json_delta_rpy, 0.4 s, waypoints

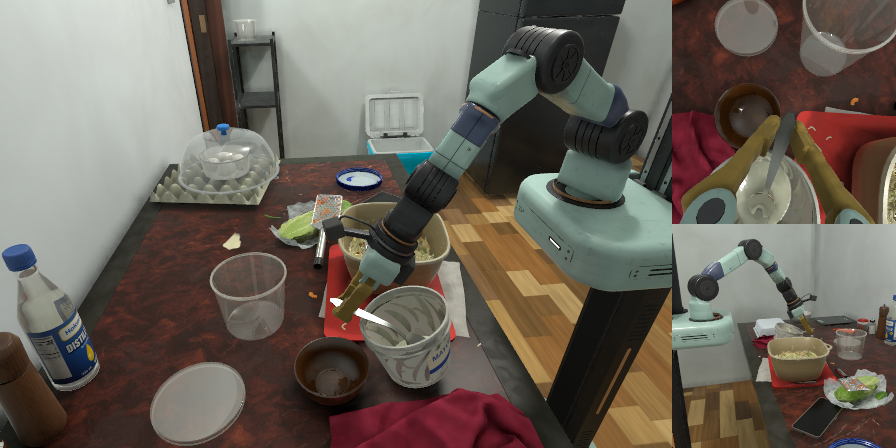R 478 115 854, 48 -4 -88, -28 -95 -11, 12. Camera 534 583 1281, -8 -85 -51, -100 10 -1

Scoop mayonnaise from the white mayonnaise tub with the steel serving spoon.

{"arm": {"position": {"x": 0.9, "y": -0.8, "z": -5.1}, "rotation": {"roll": 2.4, "pitch": 7.1, "yaw": 0.0}, "grip": 0.00}}
